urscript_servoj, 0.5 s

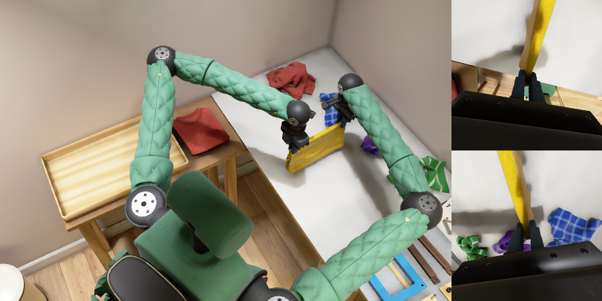R joints 90 17 -86 80 88 -94 -100, 872 62 157, 0 -1 -100, 30 95 -1, 13. L joints 105 44 -104 120 -83 82 -123, 654 128 155, 0 0 -100, -30 -95 0, 9. Torso joints 593. Base. Camera -242 -414 1620, 41 41 -82, 67 -74 -4
servoj([1.5661, 0.2962, -1.5015, 1.3922, 1.5438, -1.6369, -1.7445]) # right
rq_move(225) # right
servoj([1.8263, 0.7687, -1.8141, 2.0966, -1.4505, 1.4238, -2.1486]) # left
rq_move(233) # left
set_torso([0.593])
set_base([0.000, 0.000, 0.0000])

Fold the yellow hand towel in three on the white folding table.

servoj([1.5398, 0.3566, -1.4784, 1.4577, 1.5314, -1.5771, -1.7338]) # right
rq_move(240) # right
servoj([1.8404, 0.7095, -1.8437, 2.1027, -1.4864, 1.4479, -2.0847]) # left
rq_move(242) # left
set_torso([0.592])
set_base([0.000, 0.000, -0.0001])
